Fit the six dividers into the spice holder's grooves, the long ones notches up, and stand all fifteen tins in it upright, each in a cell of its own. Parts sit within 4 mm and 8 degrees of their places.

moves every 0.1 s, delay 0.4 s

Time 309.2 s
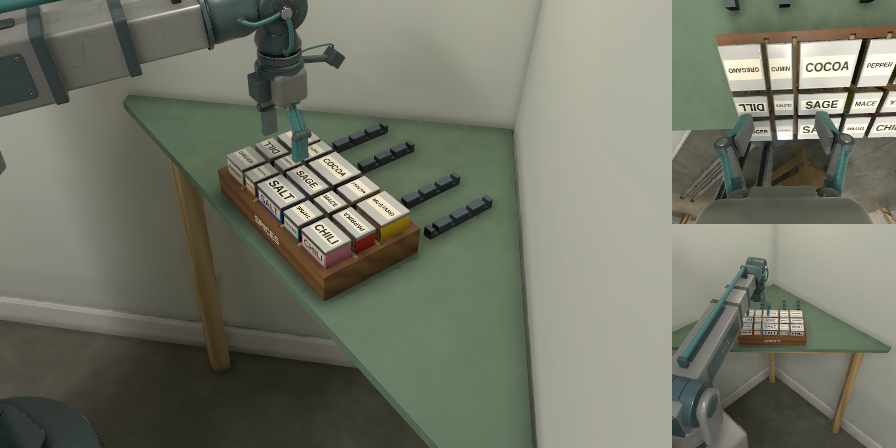C542 R478646464499600499559500419084e455593456

R475473473
R480477479
R486483486
R491488491
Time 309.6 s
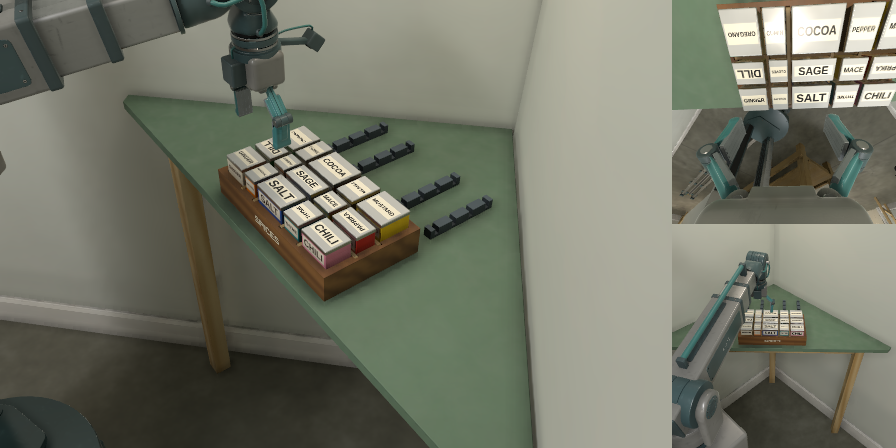C542 R470636456500600500559500419096e448584449

R495494495
hold
hold
hold
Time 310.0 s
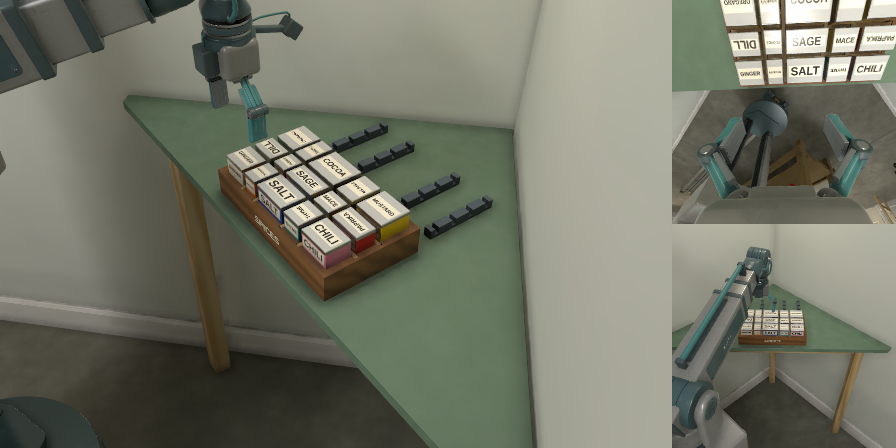C542 R463628449500600500559500419096e441578442

hold
hold
hold
hold
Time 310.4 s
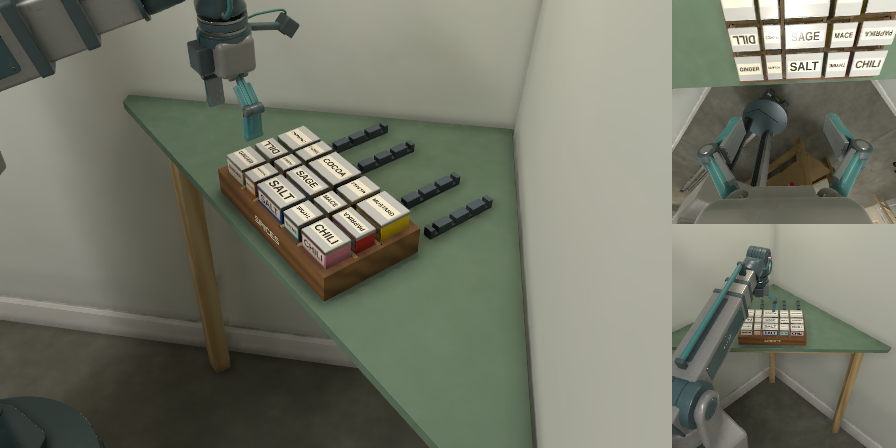C542 R462627448499600499559500419096e440577441

hold
hold
hold
hold
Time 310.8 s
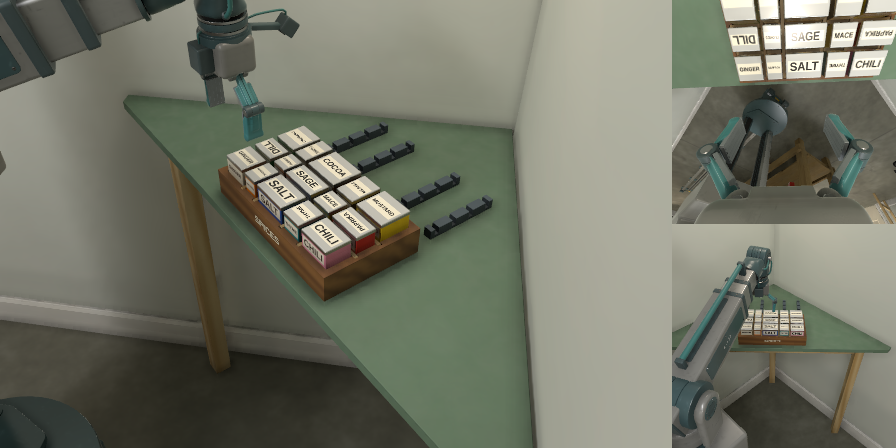C542 R462627448499600499559500419096e440577441

hold
hold
hold
hold
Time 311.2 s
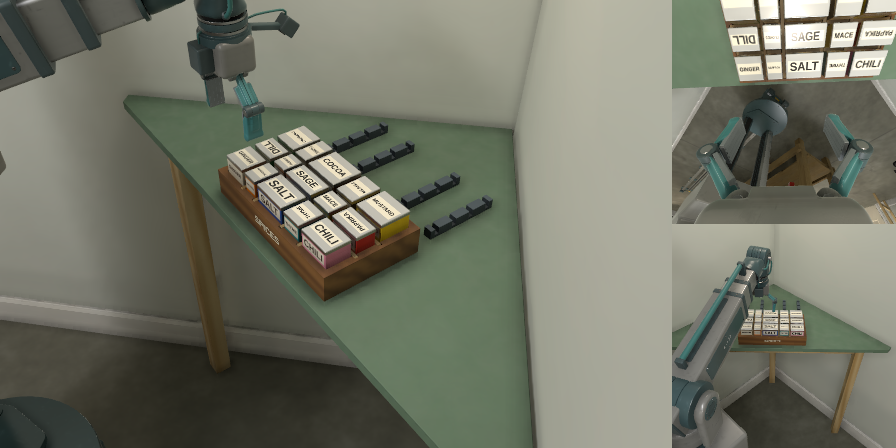C542 R462627448499600499559500419096e440577441

done
